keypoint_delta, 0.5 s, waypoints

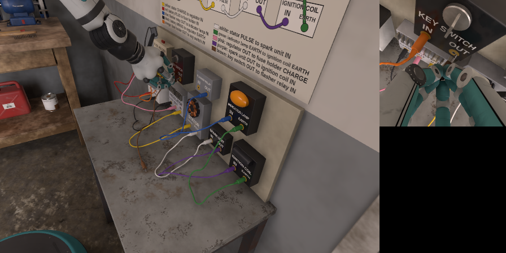R -54 343 721, 54 69 48, 30 38 -88, 8, tips 0 -11 148, 9 -2 149, 6 10 150, -8 11 147, -12 -4 147. Base. Camera 553, 3 59 80, 100 -5 0

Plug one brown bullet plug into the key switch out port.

R498503503502504492497498507t500512493i485505489m491484488r509488492l514504492 B500500500
